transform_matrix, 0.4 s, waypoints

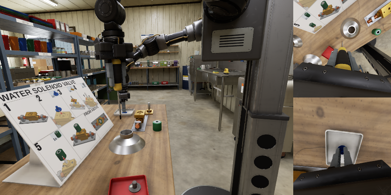R 598 -114 24, 0 0 -100, 54 -84 0, 11. L 390 312 271, -2 0 -100, -59 -81 1, 29. Camera 138 759 336, 31 -92 -23, -95 -32 -3
right matrix: 0.839 0.544 -0.002 0.598 0.544 -0.839 0.000 -0.114 -0.002 -0.001 -1.000 0.024; gripper: 0.011
left matrix: 0.806 -0.591 -0.020 0.390 -0.591 -0.806 0.002 0.312 -0.017 0.010 -1.000 0.271; gripper: 0.029

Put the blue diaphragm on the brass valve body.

right matrix: 0.840 0.543 -0.002 0.598 0.543 -0.840 0.000 -0.114 -0.001 -0.001 -1.000 0.039; gripper: 0.000
left matrix: 0.805 -0.593 -0.020 0.390 -0.593 -0.805 0.002 0.312 -0.017 0.010 -1.000 0.272; gripper: 0.000
